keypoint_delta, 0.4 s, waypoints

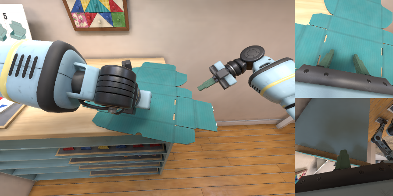R 247 349 404, -75 65 -9, 42 37 -83, 0. L -34 316 284, 12 82 56, 98 0 -21, 60. Base. Head -3 46. Camera 1184, 0 72 70, 100 0 0

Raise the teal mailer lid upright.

R500528504472455514464453510 L500505502499501499499502499 B500500500
